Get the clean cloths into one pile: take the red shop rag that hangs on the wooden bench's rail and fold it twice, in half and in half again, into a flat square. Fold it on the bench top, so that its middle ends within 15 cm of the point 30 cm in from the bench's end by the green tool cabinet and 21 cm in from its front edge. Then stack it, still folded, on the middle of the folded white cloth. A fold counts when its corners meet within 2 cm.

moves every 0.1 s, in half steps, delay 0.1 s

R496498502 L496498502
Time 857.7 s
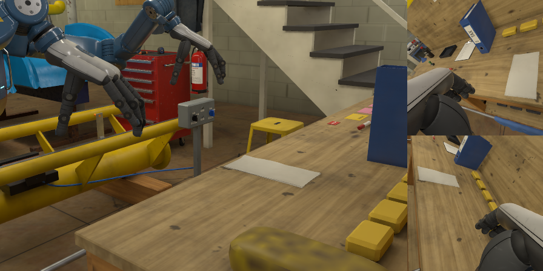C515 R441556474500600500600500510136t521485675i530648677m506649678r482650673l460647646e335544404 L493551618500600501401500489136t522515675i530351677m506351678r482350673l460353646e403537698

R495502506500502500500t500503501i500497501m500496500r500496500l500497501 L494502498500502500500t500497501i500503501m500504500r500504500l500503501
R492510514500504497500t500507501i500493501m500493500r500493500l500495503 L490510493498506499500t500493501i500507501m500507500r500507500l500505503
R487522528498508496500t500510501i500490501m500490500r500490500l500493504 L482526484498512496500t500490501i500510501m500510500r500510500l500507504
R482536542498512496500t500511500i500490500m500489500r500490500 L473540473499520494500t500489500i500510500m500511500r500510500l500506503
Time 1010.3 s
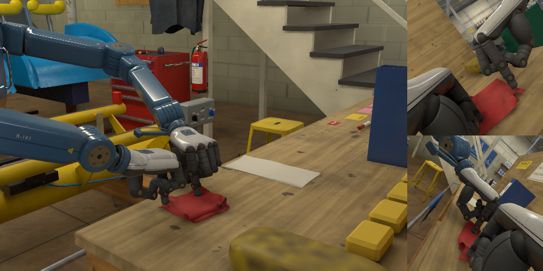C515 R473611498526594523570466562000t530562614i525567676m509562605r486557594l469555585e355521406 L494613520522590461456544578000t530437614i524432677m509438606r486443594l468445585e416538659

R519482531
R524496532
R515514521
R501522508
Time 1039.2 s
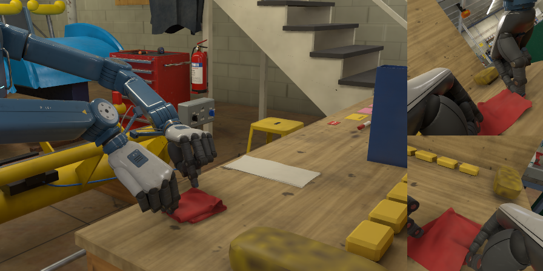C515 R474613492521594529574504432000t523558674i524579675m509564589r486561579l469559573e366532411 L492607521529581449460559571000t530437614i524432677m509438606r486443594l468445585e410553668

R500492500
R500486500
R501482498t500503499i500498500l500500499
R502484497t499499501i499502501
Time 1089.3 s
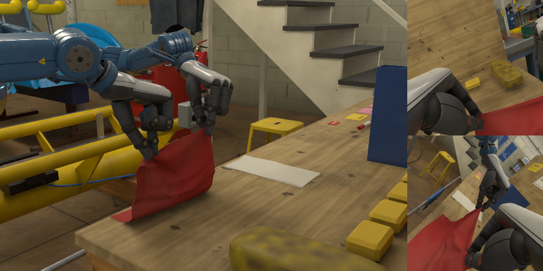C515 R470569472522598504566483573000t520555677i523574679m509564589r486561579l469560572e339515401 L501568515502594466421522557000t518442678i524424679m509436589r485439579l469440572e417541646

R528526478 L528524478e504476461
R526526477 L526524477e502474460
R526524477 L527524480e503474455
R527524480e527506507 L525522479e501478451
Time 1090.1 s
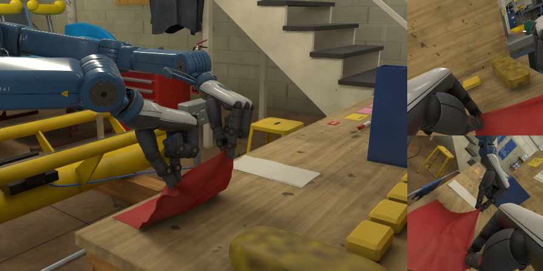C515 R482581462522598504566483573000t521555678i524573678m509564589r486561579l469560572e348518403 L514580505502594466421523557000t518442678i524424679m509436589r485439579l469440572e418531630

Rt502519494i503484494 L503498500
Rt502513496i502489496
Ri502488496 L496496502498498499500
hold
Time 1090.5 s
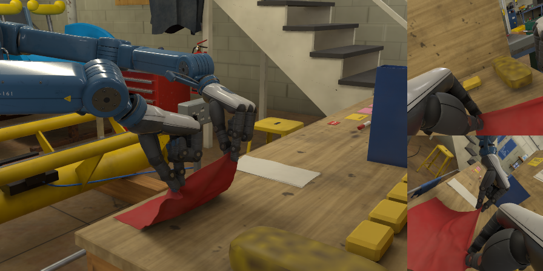C515 R483582461522597503566483573000t521555677i524574679m509564589r486561579l469560572e348518403 L516581504503594465421523556000t518442678i524425679m509436589r485439579l469440572e418530628

hold
hold
hold
R496498505 L496500505
R496500509 L497504508
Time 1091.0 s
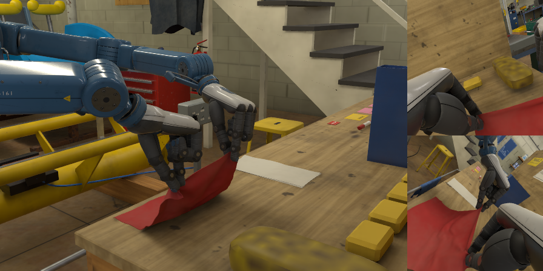C515 R483582461522597503566483573000t520555677i523574679m509564589r486561579l469560572e348518403 L516581504503594465420524556000t518442678i524425679m509436589r485439579l469440572e418530628

R492502514 L496508512
R489504519498500499500 L493512517
R483506527498500496500 L489514522
R478504534498500496500 L486514527498502499500
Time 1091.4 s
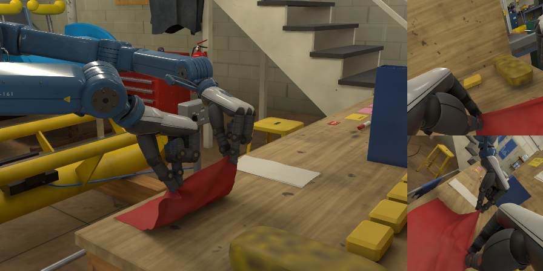C515 R482584464523597503566483573000t520555677i523574679m509564589r486561579l469560572e348518403 L515584506503594465420524555000t518442678i524425679m509436589r485439579l469440572e418531630

R473504537496500495500t502514496i502486496 L481510530498502496500
R472502539496500495500t502516495i503484495 L477508535
R468504541494500495500t502519494i503483494 L474508536497502498500
R469506539494500495500t502522493i503481493 L474508536e498512540
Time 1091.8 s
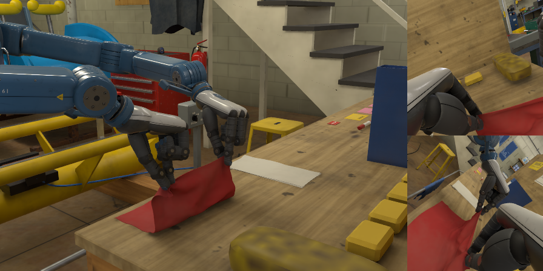C515 R477585472526596500565482573000t521555678i524573678m509564589r486561579l469560572e345517402 L511587513506593464421527556000t518442678i524425679m509436589r485439579l469440572e418534640

R468510538495498494500t502523492i503479492 L473512535498502499500e498510538
R469512537495498494500t503525491i504477491 L472512532497502498500e497516535
R467514535493500493500 L472514532497504498500
R467518535493500493500 L472514532
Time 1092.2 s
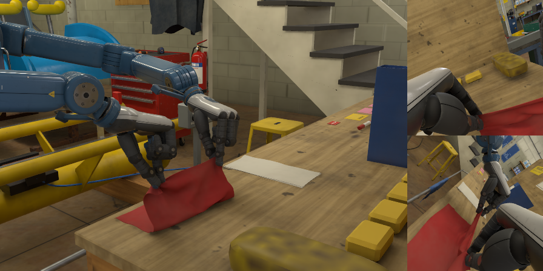C515 R471588479531595495564483575000t522555678i527572678m509564589r486561579l469560572e342517402 L506590519508592462423530556000t518442678i524425679m509436589r485439579l469440572e417537652

R467518535495500494500 L472518532496502499500
R468520534494500495500 L473520530496502499500
R471520531494500495500 L476520530497502498500
R473520527495498494500 L477518525
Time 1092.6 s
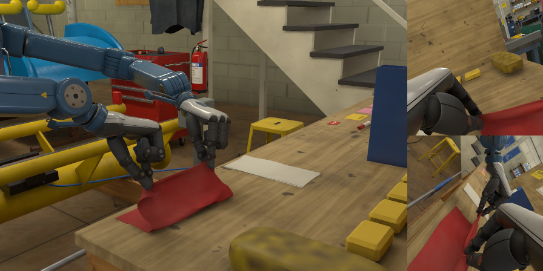C515 R464592486536593490564483575000t519557677i531570678m509564589r486561579l469560572e341517401 L501594525509591459424533556000t518442678i524425679m509436589r485439579l469440572e415542661

R475522521495498494500 L479520522498502499500
R479524519495500494500 L482520519497502498500
R480524518494500495500 L484522518498502499500
R480524518494500495500 L486522517498502499500
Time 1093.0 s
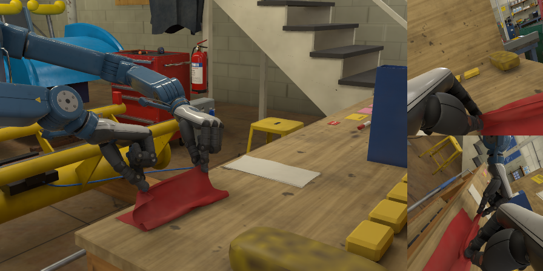C515 R460598490540591487563483576000t515568673i530562675m509564589r486561579l469560572e340518401 L497599529511590458425535556000t518442678i524425679m509436589r485439579l469440572e412547668

R483522517495500496500i498489494 L483520513498502499500e494512508
R485522514497500498500 L486520512e496508505
R490518510 L490514507e497506500
R490518510t509506499i497497498m500499502r500499501l501499501 L488514506e498508499
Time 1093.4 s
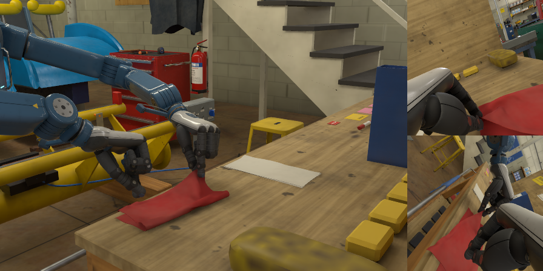C515 R457603493542589484562484577000t514569673i530562675m509564589r486561579l469560572e342520402 L494604532511590457426536557000t518442678i524425679m509436589r485439579l469440572e410551671

R491514509t509509498i497494497 L491512506
R493510507t509506498i498495498m500500499r500501499l500500499 L494512505
R494506505t509497501i499503501m500501496r500501497l500501497 L496506505
R495504504t509492503i499508503m500500499r500501499l500501500 L496502505
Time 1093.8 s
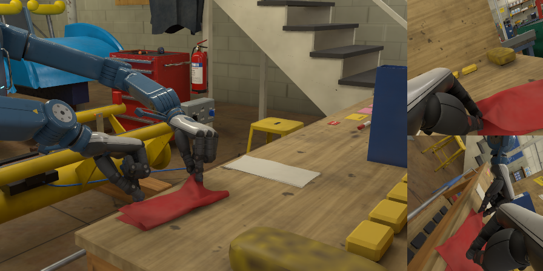C515 R456606494542589484562484577000t511569672i526564675m509564589r486561580l469559572e342521402 L493607533511590457426536557000t518442678i524425679m509436589r485439579l469440572e409553672

R496502502t508493503i499508503m500498505r500498504l501498504
Rt508495502i500507503m500498508r500498506l501498506 L496498502
Rt508494502i501507503m500499507r500498506l501498505
Rt507491502i500510503m500499507r500498506l501498505 L496496502498500499500
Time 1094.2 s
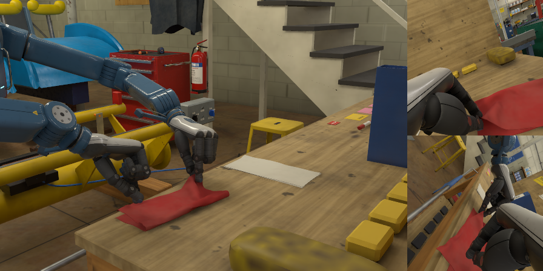C515 R456607494542589484562484577000t511567672i527565676m509562594r486559583l469558576e343521402 L493607533511590457426536557000t518442678i524425679m509436589r485439579l469440572e409553672

Rt507494502i501507503m500500504r500499504l501499503
Rt506493503i501508503m500500504r500499503l501499503
Rt506495502i501508503m500500501l501500501
Ri501509503m500500499r500500499l501500500
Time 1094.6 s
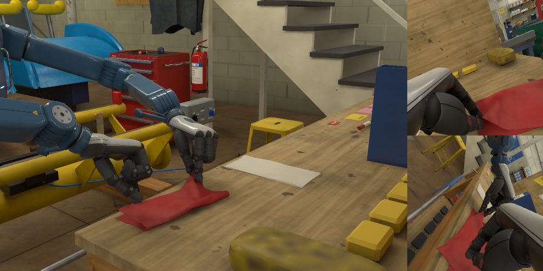C515 R456607494542589484562484577000t512566672i528564676m509562600r486558589l470556580e343521402 L493607533511589456426537557000t518442678i524425679m509436589r485439579l469440572e409554673

Rm500500498l500501498
Rt504494502i501508503m500500498r499501498
hold
Ri502509503m500500499r500501499
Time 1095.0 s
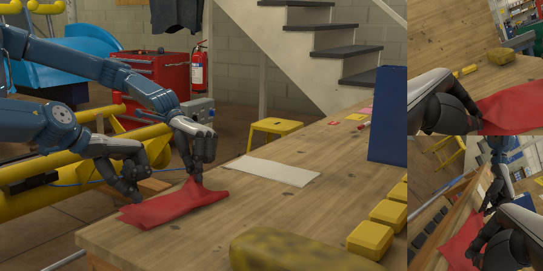C515 R456607494542589484562484577000t512565672i529565676m509562598r486558587l469557579e343521402 L493607533511589456426537557000t518442678i524425679m509436589r485439579l469440572e409554673

Ri501505501
Rt502500500i501500500
Rt502508497i502492497m500500499r500500499
Rt503515494i503484494m500501497r499501497l500501498
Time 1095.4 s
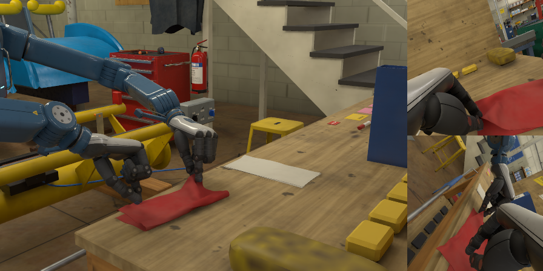C515 R456607494542589484562484577000t515561673i530572678m509562597r486559587l469557578e343521402 L493607533511589456426537557000t518442678i524425679m509436589r485439579l469440572e409554673

R498496503502504501500m500500496r499501496l501501497
R498494506505508506500t501504499i497497499m500500496r500501496l501501497
R499492509509512511500t500491504i496510504m500500496r500501496l500501497
R499490512513516517500t500488504i495512504m500501496l500501497 L499498502
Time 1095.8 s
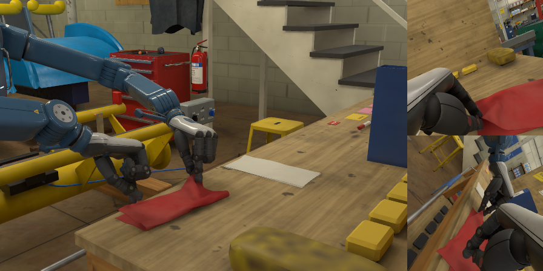C515 R455607495539591485566484574000t516571669i533563675m509562593r486560583l470558575e343522402 L493607533511589456426537557000t518442678i524425679m509436589r485439579l469440572e409554673

R498490513516520519500i498508502m500501500r499500500l501500500
R499488514515522521500m500500503r500499503l501499502
R498488513515522521500i501507502m500499505r500499504l501499503
R498490513516520522500t502494502l500499503
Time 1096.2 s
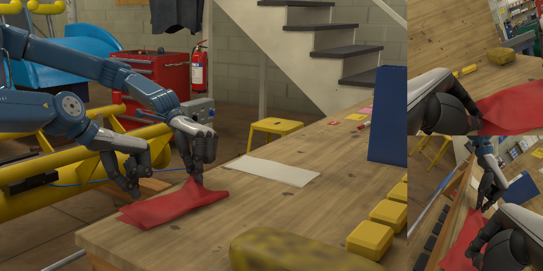C515 R455605498523597491578487561000t513565671i529565676m509563593r486559583l469558575e347522403 L493607533511589456426537557000t518442678i524425679m509436589r485439579l469440572e409554672

R499490512516520519500m500500502r500500502
R499490512513518517500i501509503m500500501
R496492509511514513500m500500501
R498496506506510509500m500500501
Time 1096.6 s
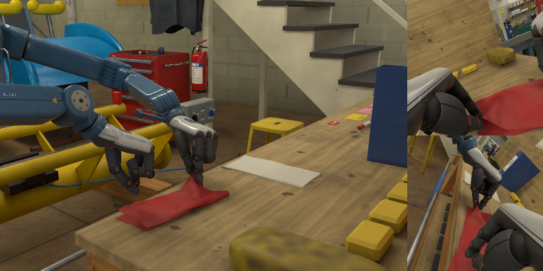C515 R454604500508600501588493548000t513563671i530567677m509562596r486559585l469557577e350523404 L493607533511589456426537557000t518442678i524425679m509436589r485439579l469440572e409554672

R498496503502504504500t502498501i501504501l501500500
Rt502506498i502496498m500500501r500500501l501500501
R497496500500500500500t503513496i503488496m500500499r500500499l501500499
Ri502491497m500500496r500501496l501501497
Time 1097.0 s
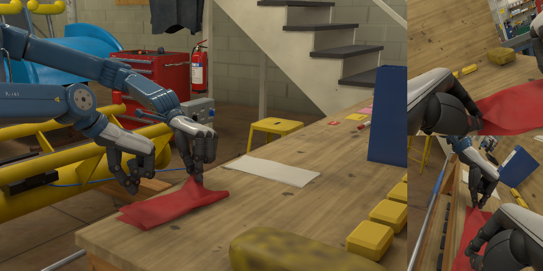C515 R454604501505600502589494545000t514561672i531567677m509562597r486559586l469557578e351523404 L493607533511589456426537557000t518442678i524425679m509436589r485439579l469440572e409554672

R499498502t501503499i499503500
Rt500492503i496511504m500500496r499501496l500501497
Rm500501498r499501498
Rm500500501r500500501l500500501
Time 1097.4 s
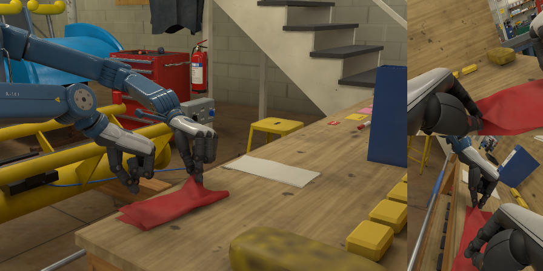C515 R454604501505600502589494545000t513565671i530565676m509562592r486560581l469559574e351523404 L493607533511589456426537557000t518442678i524425679m509436589r485439579l469440572e409554672

R497498500i501507502m500500503r500499503l501499503
Rt502497501m500500504r500499503
Ri501503501m500500503r500499502l501499502
Rr500500502
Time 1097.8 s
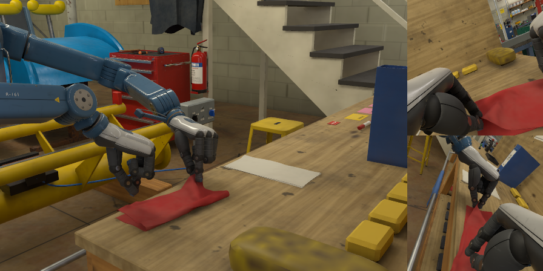C515 R454604501505600502589494545000t514560673i530569678m509563595r486559584l469558576e351523404 L493607533511589456426537557000t518442678i524425679m509436589r485439579l469440572e409554672

hold
Rt502507498i501495498m500500501r500500501l500500501
Rt503507498i500496498
Rt501495502i499514503m499498514r500498505l501499501
